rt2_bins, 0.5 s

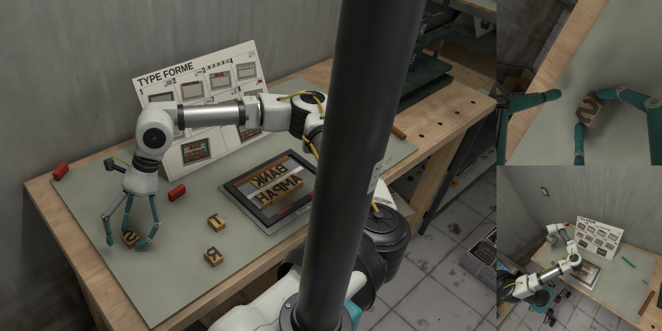R 520 14 38, -1 39 -92, 3 -92 -39, 61, tips 0 -37 200, 33 19 199, -32 18 200. Base. Camera -117 242 854, 53 -52 -67, -66 -75 5

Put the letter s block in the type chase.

0 128 128 128 128 128 128 190 128 136 128 123 125 128 133 125 128 128 128 128
